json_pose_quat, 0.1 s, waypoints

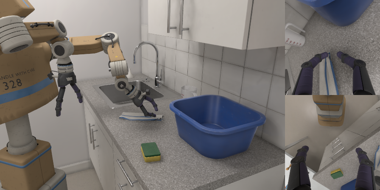R 282 38 197, 0 0 -100, 0 100 0, 126, tips 0 -74 146, 0 74 147. L 549 355 77, 59 37 -72, 3 -90 -43, 22, tips 0 20 146, 0 -19 146. Camera 892 -703 567, -34 88 -34, 93 36 -1
{"right": {"position": [0.282, 0.038, 0.197], "rotation": [0.001, 0.001, -1.000, 0.000], "gripper": 0.126, "thumb": [0.000, -0.074, 0.146], "index": [0.000, 0.074, 0.147]}, "left": {"position": [0.549, 0.355, 0.077], "rotation": [0.217, -0.926, 0.053, -0.305], "gripper": 0.022, "thumb": [0.000, 0.020, 0.146], "index": [0.000, -0.019, 0.146]}}

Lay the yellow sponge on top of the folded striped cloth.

{"right": {"position": [0.281, 0.038, 0.197], "rotation": [0.000, 0.000, -1.000, 0.000]}, "left": {"position": [0.549, 0.352, 0.077], "gripper": 0.025, "thumb": [0.000, 0.026, 0.146], "index": [0.000, -0.025, 0.146]}}
